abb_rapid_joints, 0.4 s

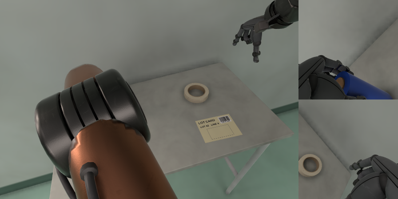R joints -33 34 -37 97 -1 18 1, 585 -157 303, 0 0 -100, 100 0 0, 61, tips 13 -11 103, 13 89 104, 5 37 62, -9 34 56. L joints 6 66 -16 58 0 10 -7, 719 292 124, 11 1 -99, -99 -12 -11, 40, tips 13 -13 105, 18 -63 105, 3 -67 105, -11 -64 102. Torso joints 230. Camera 206 206 599, 69 -10 -72, -25 -96 -10
T_ROB_R: MoveAbsJ [-32.5,34.4,-37.2,96.9,-0.9,17.6,1.1], vmax, fine, tool0;
T_ROB_R: g_MoveTo 60.8;
T_ROB_R: Set_thumb [12.7,-10.6,103.2];
T_ROB_R: Set_index [13.0,88.8,103.9];
T_ROB_R: Set_middle [5.0,36.8,62.5];
T_ROB_R: Set_ring [-8.7,33.8,55.7];
T_ROB_L: MoveAbsJ [5.9,65.7,-16.0,57.8,-0.3,9.9,-6.8], vmax, fine, tool0;
T_ROB_L: g_MoveTo 39.9;
T_ROB_L: Set_thumb [13.1,-12.8,104.6];
T_ROB_L: Set_index [17.7,-63.5,105.4];
T_ROB_L: Set_middle [3.2,-67.1,105.5];
T_ROB_L: Set_ring [-10.6,-64.1,102.2];
Set_torso [229.9];

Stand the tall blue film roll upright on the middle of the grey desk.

T_ROB_R: g_MoveTo 60.7;
T_ROB_R: Set_thumb [12.5,-10.2,103.3];
T_ROB_R: Set_index [13.8,89.0,104.3];
T_ROB_R: Set_middle [4.7,36.3,63.2];
T_ROB_R: Set_ring [-8.7,33.7,55.0];
T_ROB_L: MoveAbsJ [4.8,63.4,-16.5,58.5,-0.3,11.6,-6.5], vmax, fine, tool0;
T_ROB_L: g_MoveTo 24.5;
T_ROB_L: Set_thumb [12.4,-28.9,101.7];
T_ROB_L: Set_index [17.8,-57.4,104.4];
T_ROB_L: Set_middle [3.3,-60.1,104.5];
T_ROB_L: Set_ring [-10.6,-62.3,101.4];
